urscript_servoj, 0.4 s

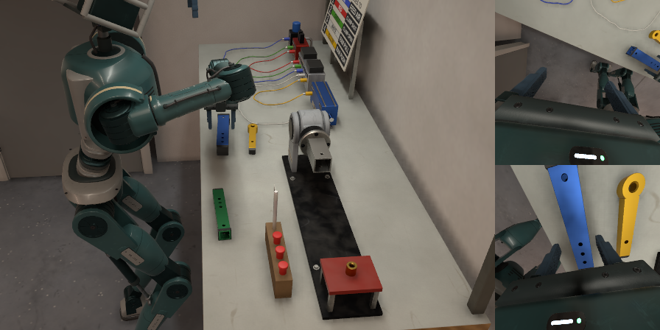R joints 103 -1 -107 95 -78 71 -166, 360 87 69, 0 2 -100, 98 -21 -1, 66. L joints 9 129 0 93 130 -98 3, 334 471 345, 0 0 -100, 0 -100 0, 110. Torso joints 379. Base. Camera 107 -1349 943, 19 79 -58, 97 -23 0
servoj([1.7923, -0.0192, -1.8701, 1.6595, -1.3628, 1.2365, -2.8915]) # right
rq_move(102) # right
servoj([0.1623, 2.2538, 0.0074, 1.6225, 2.2608, -1.7049, 0.0470]) # left
rq_move(0) # left
set_torso([0.379])
set_base([0.000, 0.000, 0.0000])

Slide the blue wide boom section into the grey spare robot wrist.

servoj([1.7485, -0.0322, -1.9062, 1.6351, -1.4017, 1.2045, -2.8870]) # right
set_base([0.000, 0.000, -0.0002])
